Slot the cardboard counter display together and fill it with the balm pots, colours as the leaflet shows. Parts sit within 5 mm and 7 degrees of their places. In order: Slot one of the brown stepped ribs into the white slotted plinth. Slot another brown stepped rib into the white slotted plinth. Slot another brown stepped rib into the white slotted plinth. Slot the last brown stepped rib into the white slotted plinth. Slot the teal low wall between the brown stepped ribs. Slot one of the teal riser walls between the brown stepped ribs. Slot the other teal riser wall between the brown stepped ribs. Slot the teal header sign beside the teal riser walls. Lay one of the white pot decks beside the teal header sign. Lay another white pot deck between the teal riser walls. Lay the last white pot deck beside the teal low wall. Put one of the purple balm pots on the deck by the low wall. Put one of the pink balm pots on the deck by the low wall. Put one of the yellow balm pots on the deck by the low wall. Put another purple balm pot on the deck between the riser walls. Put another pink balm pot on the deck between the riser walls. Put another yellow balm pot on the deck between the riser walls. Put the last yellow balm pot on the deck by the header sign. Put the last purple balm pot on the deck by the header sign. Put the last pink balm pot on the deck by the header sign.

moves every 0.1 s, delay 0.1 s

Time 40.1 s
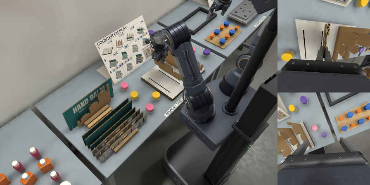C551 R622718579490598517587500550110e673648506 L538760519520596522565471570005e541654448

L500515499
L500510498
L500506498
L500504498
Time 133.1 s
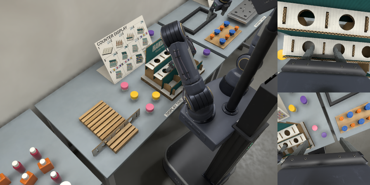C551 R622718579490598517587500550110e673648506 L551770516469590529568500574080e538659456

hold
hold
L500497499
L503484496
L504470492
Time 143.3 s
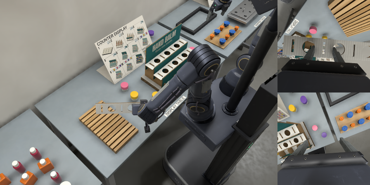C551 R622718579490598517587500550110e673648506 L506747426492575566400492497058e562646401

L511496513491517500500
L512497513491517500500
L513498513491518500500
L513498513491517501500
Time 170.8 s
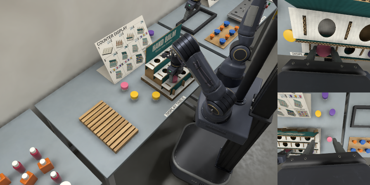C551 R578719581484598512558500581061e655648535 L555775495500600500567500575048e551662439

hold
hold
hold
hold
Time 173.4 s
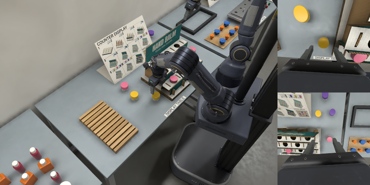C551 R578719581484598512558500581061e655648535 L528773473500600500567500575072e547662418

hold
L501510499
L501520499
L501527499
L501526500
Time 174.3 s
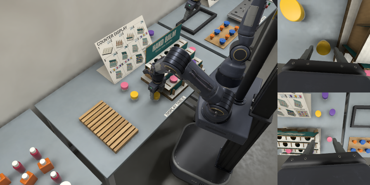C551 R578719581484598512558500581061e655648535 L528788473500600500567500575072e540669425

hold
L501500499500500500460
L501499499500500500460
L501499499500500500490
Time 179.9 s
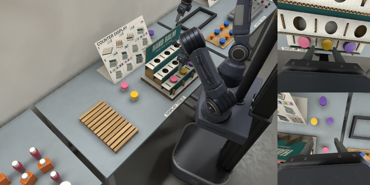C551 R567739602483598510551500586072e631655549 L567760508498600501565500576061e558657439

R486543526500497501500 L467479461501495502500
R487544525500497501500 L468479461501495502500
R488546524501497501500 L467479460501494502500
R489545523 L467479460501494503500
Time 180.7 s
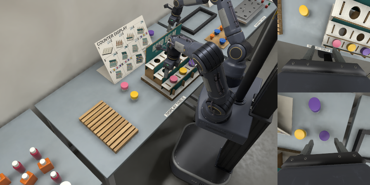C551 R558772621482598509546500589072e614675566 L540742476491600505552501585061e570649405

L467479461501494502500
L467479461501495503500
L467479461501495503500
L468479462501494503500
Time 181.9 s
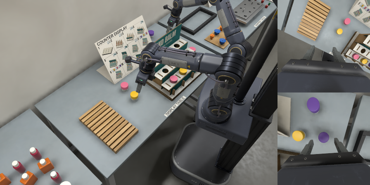C551 R557773621481598510546500589072e614675566 L502719432481598506532500595061e583648394

L500499499
hold
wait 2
R500499498 L502500500
hold
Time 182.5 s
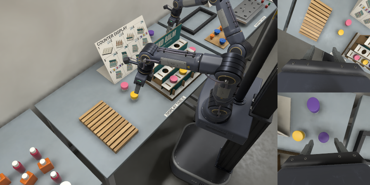C551 R558773621481598510546500589072e614675566 L501719431481598507532500595061e583648394

R500498498
L501499500
hold
hold
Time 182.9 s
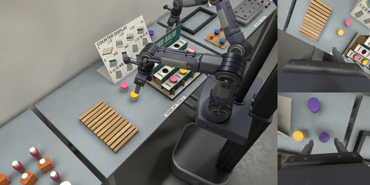C551 R557772621481598510546500589072e614675566 L502719432481598507532500595061e583648394

R500510500
R499520501500499500500
R499527501
R499527501
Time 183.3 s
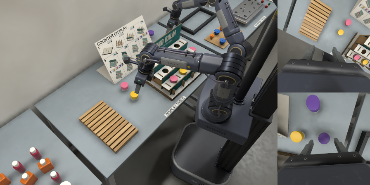C551 R557780621482598509545500589072e612678568 L502719432481598507532500595061e583648394

R500523500
R500518499500500500460
R501511499500500500460
R500505500500500500460
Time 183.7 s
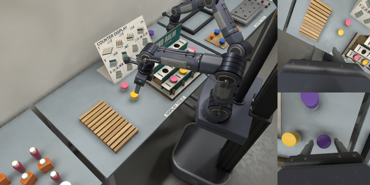C551 R556788621482598509545500589065e610683570 L502719432481598507532500595061e583648394

R501501500500500500460
R501499499500500501460
R501499499500500501490
R501499499500500500490
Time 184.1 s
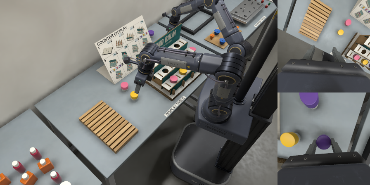C551 R557788621481598509545500589048e610683570 L502719432481598507532500595061e583648394

R500499499500500500490
hold
hold
R501499500
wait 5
R501485499
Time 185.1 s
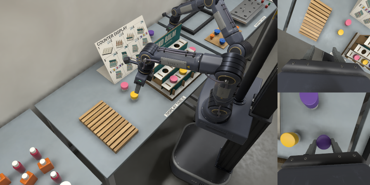C551 R556788621481598509545500589048e610683570 L502719432481598507532500595061e583648394

R502471498
R507461493
R515461486500501499500
R526468475500502500500
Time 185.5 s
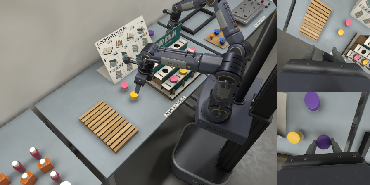C551 R558777620481598509545500589048e615674566 L502719432481598506532500595061e583648394

R536479466500502500500
R541485460500502500500
R539486460499502499500
R538484459499503499500
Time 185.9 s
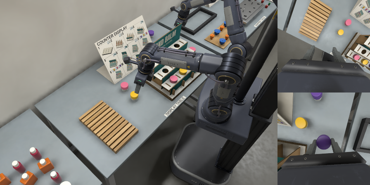C551 R572768606481598510548500588048e628660556 L502719432481598506532500595061e583648394

R538482460500505500500
R536478459500505500500
R534476458500505500500
R529475456499505499500
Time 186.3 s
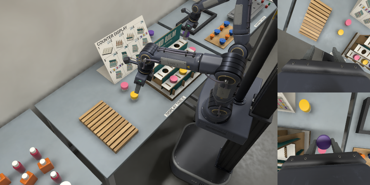C551 R588760590482598512553500585048e645650542 L502719432481598506532500595061e582648394

R522477453499506499500
R509480450499505500500
R495484449500504500500
R481489450500503500500
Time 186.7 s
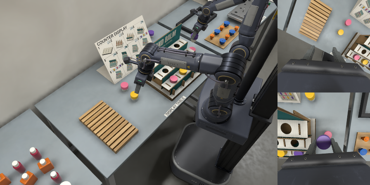C551 R594751570483598512559500581048e661647533 L502719431481598507532500595061e582648394

R471494452500502499500
R466498454499502500500
R462499455
R462499456499502500500
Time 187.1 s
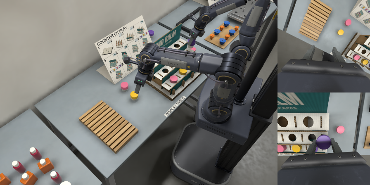C551 R583749550484598513562500578048e654647535 L502719432481598506532500595061e582648394

R462499457500502500500
R463499457
R462499456500501501500
R463499457499502501500
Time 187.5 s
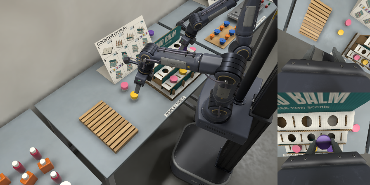C551 R567749532485598514564499577048e637647534 L502719431481598506532500595061e582648394

R462500456
R463500457500501501500
R464501459500501500500
R469506469
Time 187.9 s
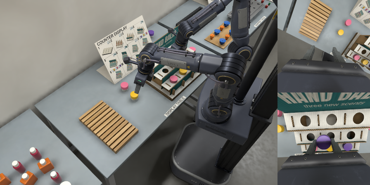C551 R551749514484598514566500575048e619649528 L502719431481598507532500595061e582648394

R476513481500501501500
R487511492
R496504498
hold
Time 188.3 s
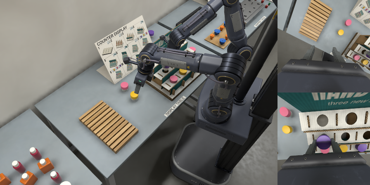C551 R542753507484598514567500575048e611652524 L501719431481598507532500595061e582648394

hold
hold
hold
R502499501
R502499502
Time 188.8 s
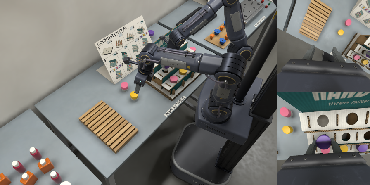C551 R542753507484598514567500575048e611652524 L502719431481598507532500595061e582648394

hold
hold
hold
R502506500
R503513500
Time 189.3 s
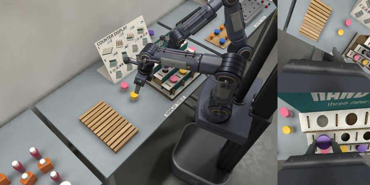C551 R542754507484598514567500575048e611652524 L502719431481598507532500595061e582648394

R503518500
R502518500
R501518500
R501516500
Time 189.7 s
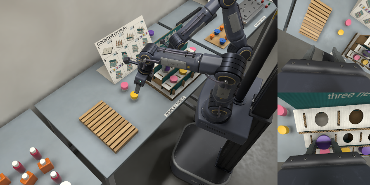C551 R543762507484598514567500575048e607654523 L502719431481598507532500595061e582648394

R502510500
hold
hold
R501499500
R501499500500500500513 L501501502500500500511
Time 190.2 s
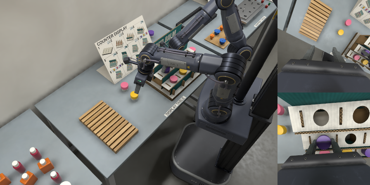C551 R543765507484598514567500575048e605654522 L502719431481598507532500595061e583648394

L498508510500502500500
R501497500 L494518521500504500500
R502483500 L489528532500506500500
R504467502 L487532539500507501500
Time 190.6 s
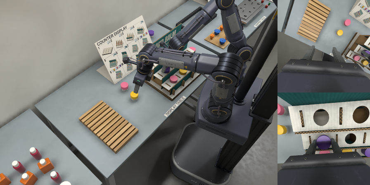C551 R543764507484598514567500575060e607654523 L499724437482598507536500593070e575649396

R510461513 L487534541500508501500
R516464527500499500500 L487535542500508501500
R521471540499498499500 L486535542500508501500
R523476546499498499500 L486535542500508500500e461519522
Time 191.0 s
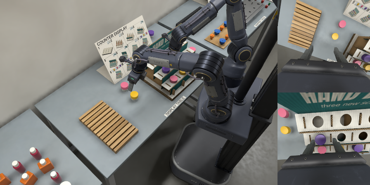C551 R547749514484598514566500575061e621649529 L493739454482598509546500589072e560654405

R524478548500498500500 L486535541501508500500
R524478547501498500500 L486536540501508501500
R524478547500498500500 L487535541501508501500
R524478547500498499500 L486534541500507501500
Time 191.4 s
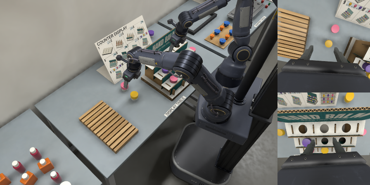C551 R557739537484598513563501578061e638647535 L486756473484598512557500582072e545664415

R524478548 L486535541500508501500
R524478548500498499500 L486534539500508501500
R524478547500498500500 L489528532501506501500
R523477547501498500500 L492520523501504501500
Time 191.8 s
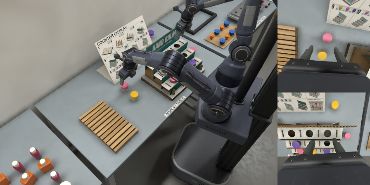C551 R566731554484598512561501579061e650647536 L480769488484598513565500576072e534676428

R524477547501498500500 L496510512
R524478547 L499503504500501500500
R521482540500499499500
R516485531500499499500
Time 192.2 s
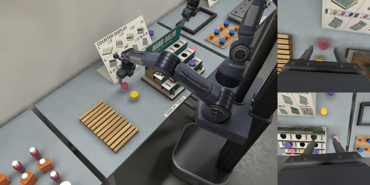C551 R575722574483598512559501581061e655647536 L479773492485598514567500575072e533679431

R509491518
hold
hold
hold
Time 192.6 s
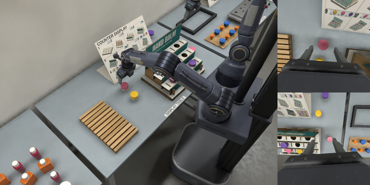C551 R578719581484598511559500581061e655647536 L479773492485598514567500575072e533679431

hold
hold
R500499498 L500499499
R500499497
hold
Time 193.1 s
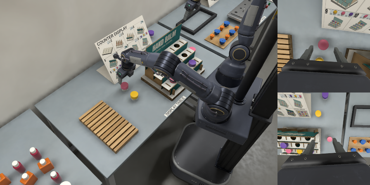C551 R578719580484598511559500581061e655647536 L479773492484598514567500575072e533679431

L501499499
hold
L501501499
L500509500
L499519500
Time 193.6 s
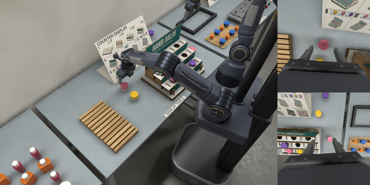C551 R578719580484598511559500581061e655647536 L479774492485598514567500575072e532679431

L499526500
L499527500
L500523500
L500519500500500500460
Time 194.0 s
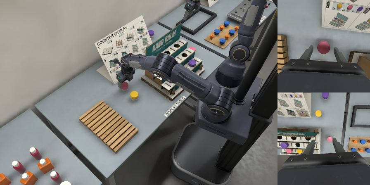C551 R578719580484598511559500581061e655647536 L478786493485598514567500575072e529685434

L501511500500500500460
L500504499500500501460
hold
L501499500501500500460
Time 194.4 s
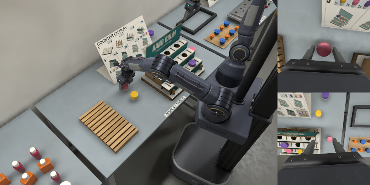C551 R578719580484598511559500581061e655647536 L478788493484598513567501574048e529686435

L501499500501500500460
L501499499500500500490
L501499499500500500490
L500499499500500500490
hold
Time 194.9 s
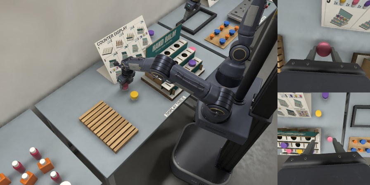C551 R578719580484598511559500581061e655647536 L478788493484598514567500574048e528686434

hold
L501499500
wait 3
L501486499
L502472499
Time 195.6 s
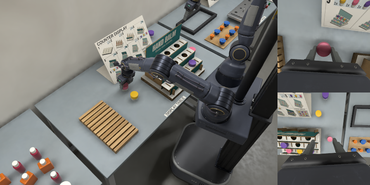C551 R578719580484598511559500581061e655647536 L478788493484598514567500574048e529686434

L507460498
L514458497e513477487
L526458494
L537462491
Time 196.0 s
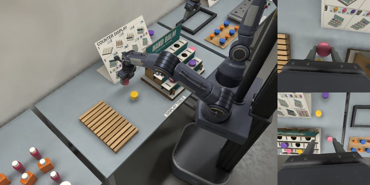C551 R578719580484598511559500581061e655648536 L481772492484598514567500575048e535675429

L545467490
L548469490
L548471489
L550471490
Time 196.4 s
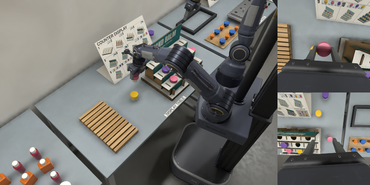C551 R578719580484598511559500581061e655648536 L500758488484598514567500574048e548661421

L550474492
L552475495
L554480500
L555485505
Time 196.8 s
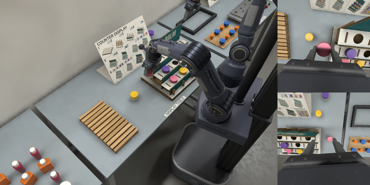C551 R578719580484598511559500581061e655648536 L520748486484598514567500575048e561652415

L556491511
L555495516
L551499523
L547501530
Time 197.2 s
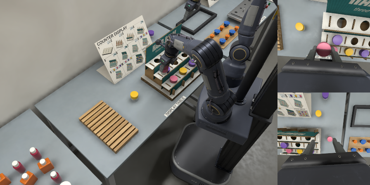C551 R578719580484598511559500581061e654648536 L543744492484598514567500575048e567649417

L539504538
L532506545
L522508550e492512548
L514509551
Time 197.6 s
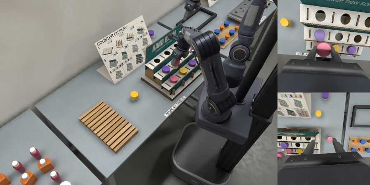C551 R578719580484598512559500581061e654648536 L558746509484598513567500575048e566652435

L506514542
L500517530
R501499498 L498513515
hold
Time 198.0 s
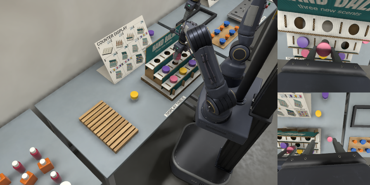C551 R578719580484598511559500581061e655648536 L560753525484598513567500575048e564658449

hold
hold
hold
hold
